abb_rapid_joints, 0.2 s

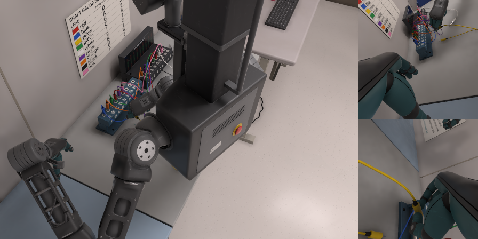R joints 32 38 -67 139 21 -61 -5, 349 33 105, 50 10 -86, 10 98 17, 2, tips 18 34 106, 18 58 108, 6 45 63, -10 43 55. L joints -34 42 65 140 101 -101 -33, 254 397 228, -1 0 -100, -64 77 0, 96, tips 15 12 123, 21 -106 124, 4 -106 125, -13 -107 122. Torso joints 382. Base. Camera -414 559 1148, 45 -47 -76, -70 -71 3
T_ROB_R: MoveAbsJ [32.4,38.2,-67.4,138.7,20.6,-60.7,-4.7], vmax, fine, tool0;
T_ROB_R: g_MoveTo 2.2;
T_ROB_R: Set_thumb [18.1,34.0,106.0];
T_ROB_R: Set_index [18.4,57.7,107.7];
T_ROB_R: Set_middle [6.1,44.9,62.6];
T_ROB_R: Set_ring [-10.2,43.3,55.5];
T_ROB_L: MoveAbsJ [-34.5,41.7,65.4,140.4,100.9,-100.8,-32.8], vmax, fine, tool0;
T_ROB_L: g_MoveTo 96.0;
T_ROB_L: Set_thumb [15.0,12.0,123.1];
T_ROB_L: Set_index [21.1,-105.7,124.2];
T_ROB_L: Set_middle [4.0,-106.2,125.3];
T_ROB_L: Set_ring [-12.5,-106.9,121.5];
Set_torso [381.8];
Set_base [0.0,0.0,0.0];

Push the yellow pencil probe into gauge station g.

T_ROB_R: MoveAbsJ [33.1,39.6,-61.6,140.4,28.4,-62.8,1.0], vmax, fine, tool0;
T_ROB_R: g_MoveTo 0.0;
T_ROB_R: Set_thumb [18.4,39.3,102.9];
T_ROB_R: Set_index [19.4,51.6,104.8];
T_ROB_R: Set_middle [6.1,44.1,63.2];
T_ROB_R: Set_ring [-10.2,43.4,55.5];
